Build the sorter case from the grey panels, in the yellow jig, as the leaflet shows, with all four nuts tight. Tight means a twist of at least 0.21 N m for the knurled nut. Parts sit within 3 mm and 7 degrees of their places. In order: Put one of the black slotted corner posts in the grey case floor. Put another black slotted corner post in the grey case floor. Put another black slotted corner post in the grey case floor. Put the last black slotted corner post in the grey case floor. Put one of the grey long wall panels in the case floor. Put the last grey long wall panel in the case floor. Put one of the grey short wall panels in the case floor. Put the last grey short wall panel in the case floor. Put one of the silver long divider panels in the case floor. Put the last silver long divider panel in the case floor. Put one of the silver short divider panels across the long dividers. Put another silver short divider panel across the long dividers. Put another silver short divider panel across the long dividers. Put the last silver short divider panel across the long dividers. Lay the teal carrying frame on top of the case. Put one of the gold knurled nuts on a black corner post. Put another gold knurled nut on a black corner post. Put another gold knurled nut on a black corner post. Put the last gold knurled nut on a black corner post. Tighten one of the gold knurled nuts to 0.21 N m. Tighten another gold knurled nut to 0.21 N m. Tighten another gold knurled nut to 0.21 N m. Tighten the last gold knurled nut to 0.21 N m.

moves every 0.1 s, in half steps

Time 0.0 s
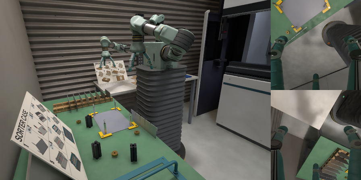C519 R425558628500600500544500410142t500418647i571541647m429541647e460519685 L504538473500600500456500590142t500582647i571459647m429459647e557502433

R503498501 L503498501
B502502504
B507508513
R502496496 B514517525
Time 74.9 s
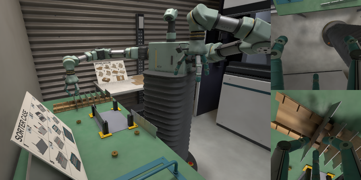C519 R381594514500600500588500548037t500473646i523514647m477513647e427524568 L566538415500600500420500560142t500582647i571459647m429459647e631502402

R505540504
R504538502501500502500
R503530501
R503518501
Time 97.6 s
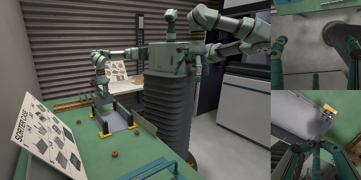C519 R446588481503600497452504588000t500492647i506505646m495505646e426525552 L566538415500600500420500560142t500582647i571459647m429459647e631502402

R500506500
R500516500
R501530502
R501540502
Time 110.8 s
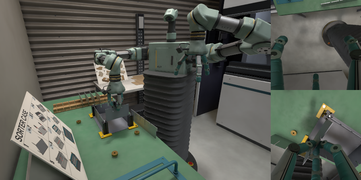C519 R475585429501600495452505587000t500492646i505504645m494504645e445523497 L566538415500600500420500560142t500582647i571459647m429459647e631502402

R502512503
R502512503
hold
R500496504500500500500
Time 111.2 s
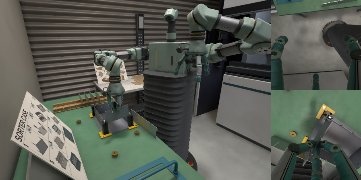C519 R475587429501600494452506587000t500492646i505504645m494504644e445525497 L566538415500600500420500560142t500582647i571459647m429459647e631502402

R503492505m516490489
hold
hold
hold
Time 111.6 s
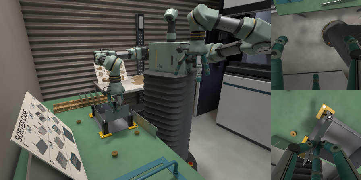C519 R475586429501600494452505587000t500492646i505504645m494504645e445524497 L566538415500600500420500560142t500582647i571459647m429459647e631502402

hold
R500486504
R500478504
R502482503498500504500
R502492503497500506500
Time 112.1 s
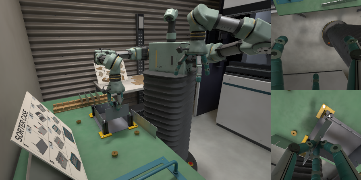C519 R475584429501600494452505587000t500492646i505504645m494504645e445523497 L566538415500600500420500560142t500582647i571459647m429459647e631502402

R502500503
R501500502
hold
hold
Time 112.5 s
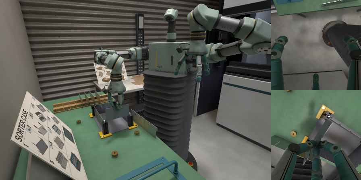C519 R475585429498600493452505587000t500492646i505504645m494504645e445523497 L566538415500600500420500560142t500582647i571459647m429459647e631502402

hold
hold
hold
R497498506
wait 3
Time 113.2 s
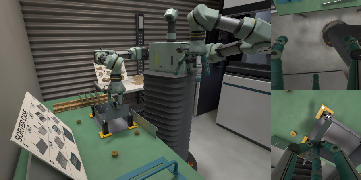C519 R475585429498600493452505587000t500492646i505504645m494504645e445523497 L566538415500600500420500560142t500582647i571459647m429459647e631502402

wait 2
R501494502
R501492502501502497500
R501496502
R502502503
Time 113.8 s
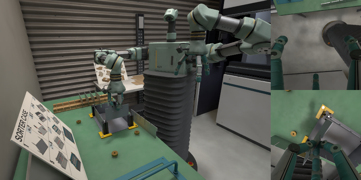C519 R475585429499600494452505588000t500492646i505504645m494504645e445523497 L566538415500600500420500560142t500582647i571459647m429459647e631502402

R502508503
R502510503
R500512504
R500510504
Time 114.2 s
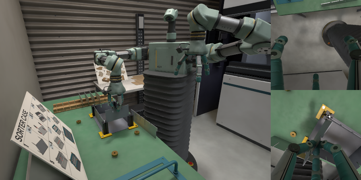C519 R475586429499600494452505588000t500492646i505504645m494504645e445524497 L566538415500600500420500560142t500582647i571459647m429459647e631502402

R501508506
R500496504500500500500
R503494505
hold
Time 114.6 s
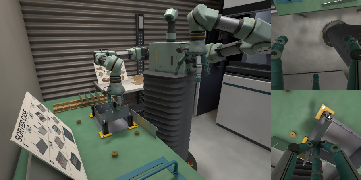C519 R475586429499600494452505588000t500492646i505504645m494504645e445524497 L566538415500600500420500560142t500582647i571459647m429459647e631502402

hold
hold
hold
R503484505
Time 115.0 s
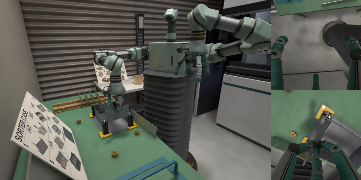C519 R475586429499600494452505588000t500492646i505504645m494504645e445524497 L566538415500600500420500560142t500582647i571459647m429459647e631502402

R503474505
R503478505499498503500
R502490503499498505500
R502498503499500505500
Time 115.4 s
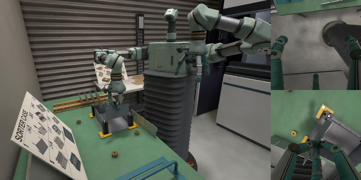C519 R475584429498600494452505587000t500492646i505504645m494504645e445522497 L566538415500600500420500560142t500582647i571459647m429459647e631502402

R501500502498500504500
hold
hold
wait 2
R498496504501500497500
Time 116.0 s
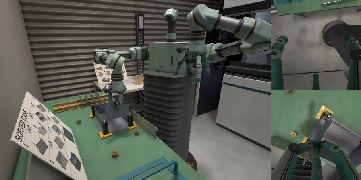C519 R476584429497600493452505587000t500492646i505504645m494504645e445522497 L566538415500600500420500560142t500582647i571459647m429459647e631502402

R495498503502500496500
R495502503
R498506504501500497500
R500510504
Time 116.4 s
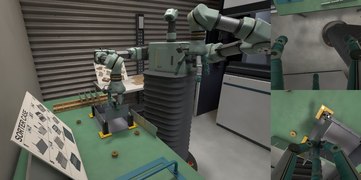C519 R475585429498600494452505588000t500492646i505504645m494504645e445523497 L566538415500600500420500560142t500582647i571459647m429459647e631502402

R500512504
R500512504
R500510504
hold
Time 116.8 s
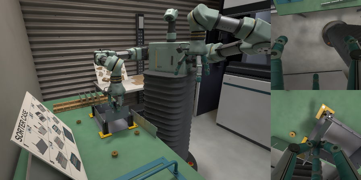C519 R475587429499600494452505587000t500492646i505504645m494504645e445524497 L566538415500600500420500560142t500582647i571459647m429459647e631502402

hold
R499498503
hold
hold
R499506503502500499500
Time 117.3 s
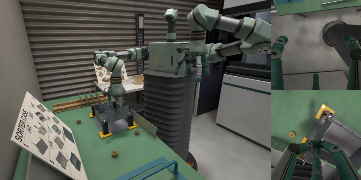C519 R475588429499600494452505588000t500492646i505504645m494504645e445525497 L566538415500600500420500560142t500582647i571459647m429459647e631502402

R498518501
R500532500
R500542500
R501548502
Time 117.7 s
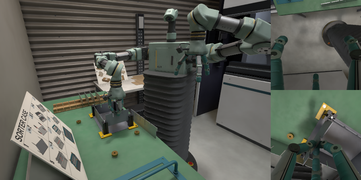C519 R475594429499600495452504588000t500492646i505504645m494504645e445527496 L566538415500600500420500560142t500582647i571459647m429459647e631502402

R501548502
R499542503
R500536504
R500528504
